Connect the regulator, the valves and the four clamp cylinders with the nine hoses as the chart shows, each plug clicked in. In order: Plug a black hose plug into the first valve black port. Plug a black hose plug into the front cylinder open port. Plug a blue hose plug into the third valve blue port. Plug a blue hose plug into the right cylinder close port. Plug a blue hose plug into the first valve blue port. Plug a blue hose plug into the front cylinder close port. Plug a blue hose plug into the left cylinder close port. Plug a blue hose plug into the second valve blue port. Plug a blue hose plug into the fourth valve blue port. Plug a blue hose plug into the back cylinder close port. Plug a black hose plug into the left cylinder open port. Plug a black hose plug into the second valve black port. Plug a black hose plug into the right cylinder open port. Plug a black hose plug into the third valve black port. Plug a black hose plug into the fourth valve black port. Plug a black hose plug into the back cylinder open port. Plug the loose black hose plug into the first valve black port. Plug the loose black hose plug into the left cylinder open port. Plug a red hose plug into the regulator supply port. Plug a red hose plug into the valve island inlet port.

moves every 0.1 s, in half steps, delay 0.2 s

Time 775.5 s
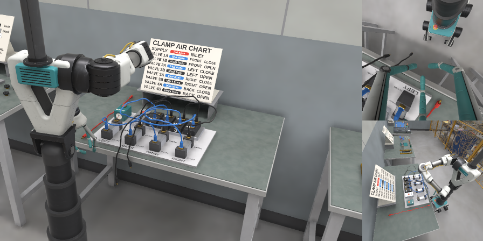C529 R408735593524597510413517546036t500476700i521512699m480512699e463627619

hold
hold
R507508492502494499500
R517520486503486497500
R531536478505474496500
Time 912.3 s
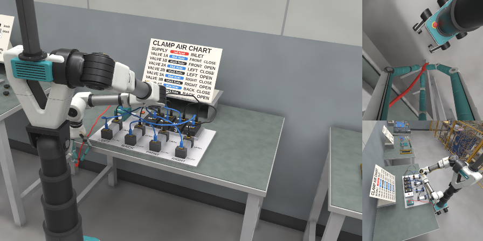C529 R389758606494600507402496479016t500486700i513508700m487507700e480667602

Rt500505500i495497500m505497500
Rt500505500i495497500m505497500
Rt500506500i499499500m505497500
Rt500507499m506496499
Rt500508499m503498499
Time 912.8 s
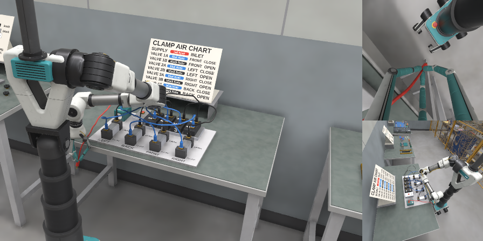C529 R389758606494600507402496479004t500491700i506504700m492505701e480667602

Rt500508497i494496497m508494496
Rt500511495i489494495m513491494
Ri489494496
hold
hold
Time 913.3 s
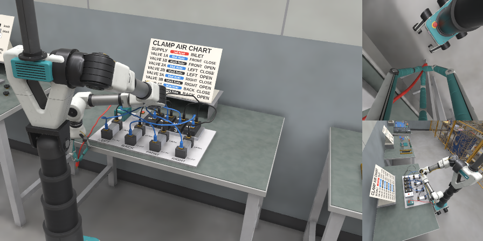C529 R389758606494600507402496479003t500493701i506503699m492506701e480667602

hold
hold
R499500498
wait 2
R499484496
R497466493500498500500
R495442491500496500500
R492426491500494500500
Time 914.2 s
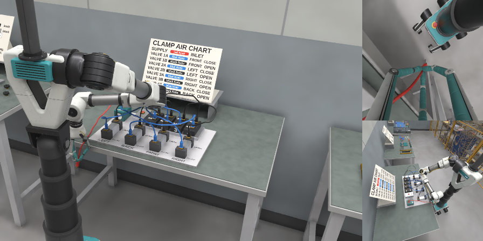C529 R389758606494600507402496479002t500493701i505503699m492506701e481667602

R494412492500494500500e506460523
R495406494500492500500e506454526
R498400501502492499500e507448528
R502400509502490499500e509446527
R507396518500490497500
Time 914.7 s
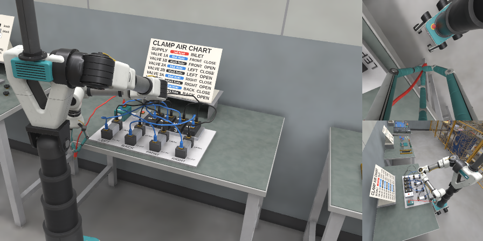C529 R388742604493599507403495474002t500493701i505503699m492506701e481662606

R510394525500488497500
R511392530500488497500
R515392531503486497500
R520396535503482497500
R528398541503480497500e537424504
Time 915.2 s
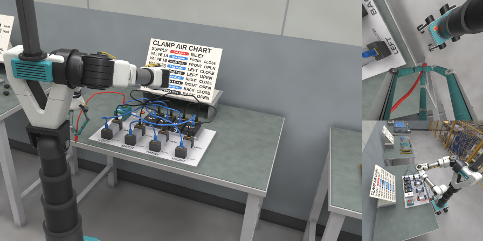C529 R390723608494600508405497468002t500493701i505503699m492506701e483650611

R535404546503476497500e543422496
R539406551503472497500
R543410553503470497500
R547410558503468497500
R545410559504466499500
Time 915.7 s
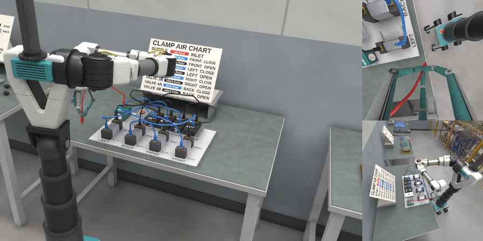C529 R397700618494599509412499452002t500493701i505503699m492506701e489635612

R543410560504466499500
R545412559506464498500
R547418558506464498500
R550426555506462498500
R551434554504460499500
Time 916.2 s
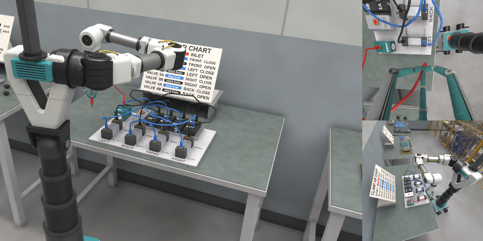C529 R407682631492599510426501432002t500493701i505503699m492506701e498623608

R550440549504456499500
R549442548504454499500
R549446545504454499500
R551446544504454499500
R551448544506454501500
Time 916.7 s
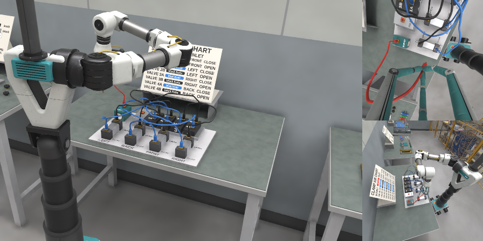C529 R418669642489599510450504414002t500493701i505503699m492506701e505617602

R548450543506452501500
R547454542506452501500
R544456539504452499500
R543464537503452500500
R537470537503452500500
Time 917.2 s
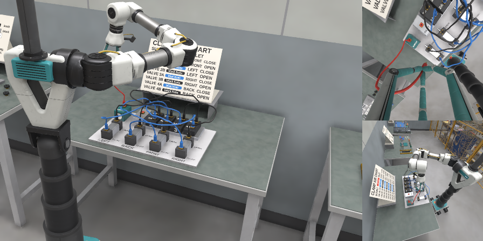C529 R428659651485598509481506402002t500493701i505503699m492506701e509614598

R536482535504454502500
R535490534504454502500
R534496532504454502500
R532496530504452502500
R531496529503452503500
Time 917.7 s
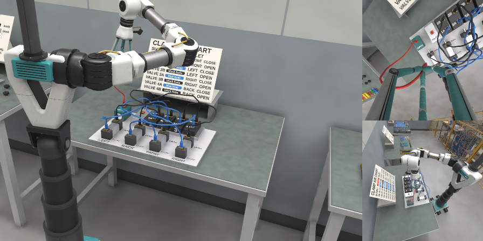C529 R437655658482598505515508401003t500493701i505503699m492506701e510614597

R533496528503452503500
R534496529501454502500
R535498531504454502500
R531500532503452500500
R530504530504452502500
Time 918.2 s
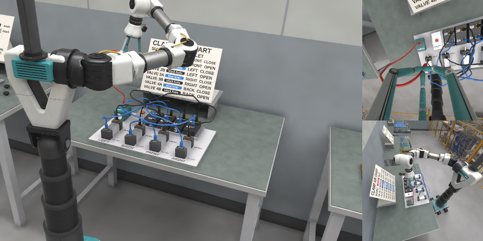C529 R444655664479598500546510412003t500493701i505503699m491506701e509615597

R525508528501452502500
R523512525503454503500
R518518522500454503500
R515524521501454504500e486502514
R512530518500452503500e484496515
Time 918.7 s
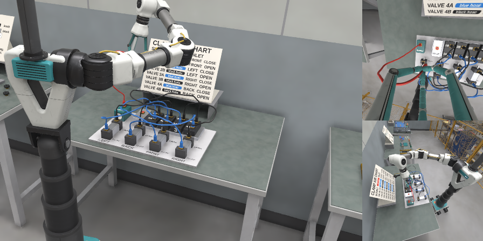C529 R450657670478597494573512433003t500493701i505503699m491505701e506615601

R512534518500452503500e484490515
R511534517501452502500e483496517
R514532517501454504500e483500517
R514532517501452504500
R514532517501454504500
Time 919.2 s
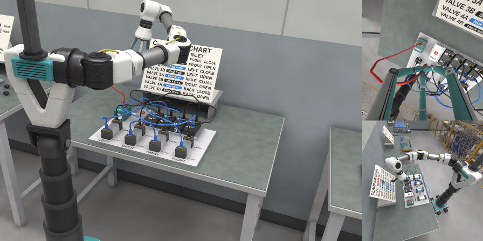C529 R453663674479597486591514461003t500493701i505503699m491505701e502614604

R510528515501460502500
R504522512501470502500
R501512507500482500500
hold
hold
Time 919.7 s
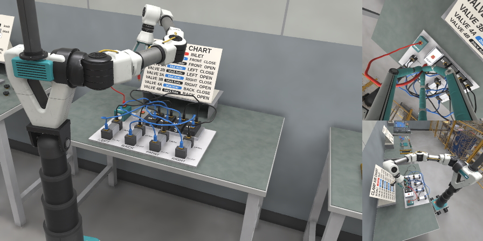C529 R456670677481596480598517488003t500493701i505503699m491505701e498615608

hold
hold
hold
hold
hold
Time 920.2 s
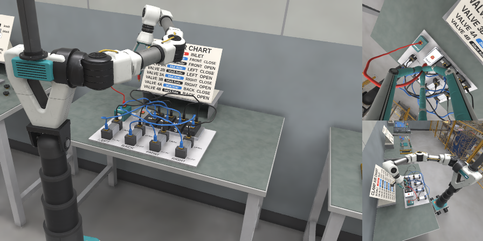C529 R456670678482596480598517490003t500493701i505503699m491505701e497615609

hold
R500512497500496500500
R502528496498490501500
R507552492498484501500
R507568489498480501500
R505576491498480501500
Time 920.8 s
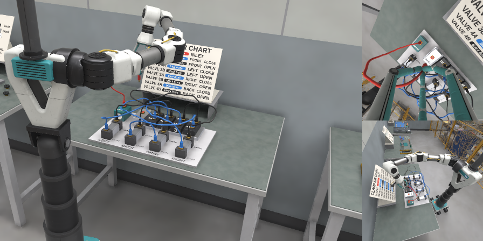C529 R457672678482596479598517492003t500493701i505503699m491505701e497616609

R501578492498480501500
R502574493498482501500
R505570491500486500500
R510562487
R510558484500496500500
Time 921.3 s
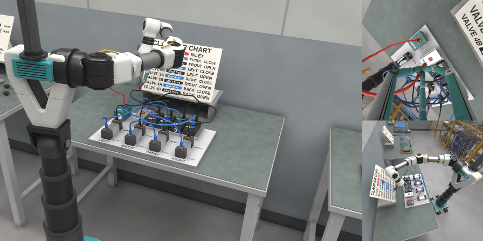C529 R458685676484596476598518504003t500493700i505503699m491505701e497623609

R509552482500498500500
R506550482
R505544483
R504536486
R504528489
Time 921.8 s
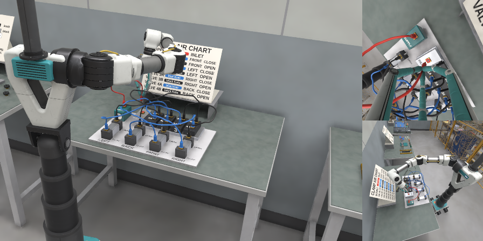C529 R461699674485596475598518509003t500493700i505503699m491505701e498628607

R501520492
R499512493
hold
R497500497
hold
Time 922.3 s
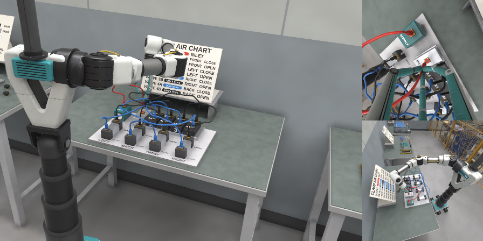C529 R462706672485596475598518509003t500493700i505503699m491505701e500631605

hold
hold
hold
R494504499498500494500
R493510501494500487500
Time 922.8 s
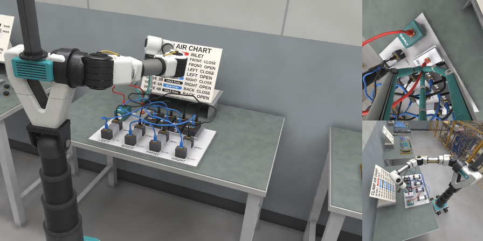C529 R462706671485596475598518509003t500493700i505503699m491505701e500631605

R491516502495500484500
R493516501494500487500
R496514498497500490500
R497510497
R497506497
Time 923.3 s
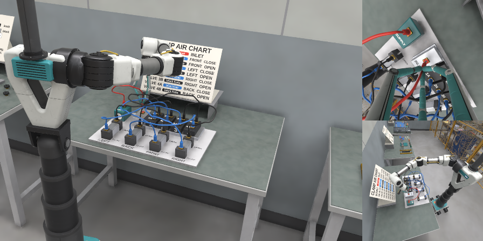C529 R461709672492596472599511509003t500493700i505503699m491505701e496631608

hold
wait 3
R499498498
R499500498
R499502498
R497504500
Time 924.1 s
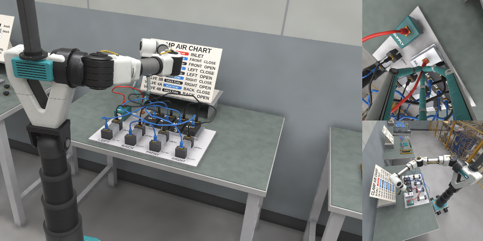C529 R462711672494596471599509509003t500493700i505503699m491505701e495632608

R497504500
R497504500
R499504498
R499504498
R497506500
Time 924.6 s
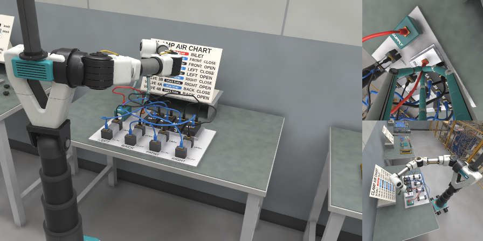C529 R462712672494596471599509509003t500493700i505503699m491505701e495632609

R497504500
hold
hold
R496500495509500498500
R497500493516500497500
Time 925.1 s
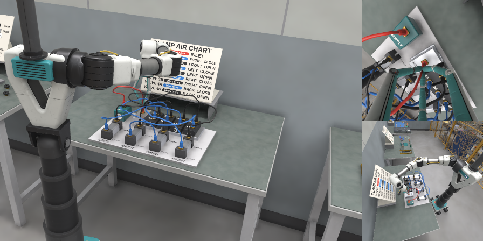C529 R462712672494596471599509509003t500493700i505503699m491505701e494633609

R495500491523500497500
R496500488525500495500
R492498491527500496500
R494498492526500494500
R494498492527500496500
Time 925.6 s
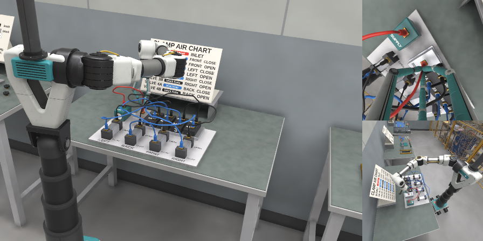C529 R461712672495598479599507510003t500493700i505503699m491505701e500632604

R495498491525500495500
R497498493519500498500
hold
hold
hold
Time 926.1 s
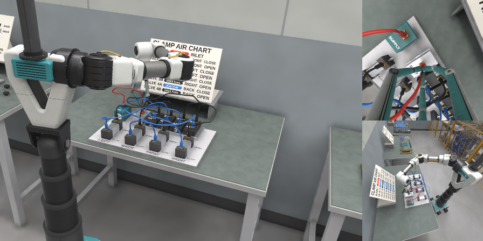C529 R461713672499600499599501510003t500493700i505503699m491505701e507631597

hold
hold
R496498498
R494500499
R494502499
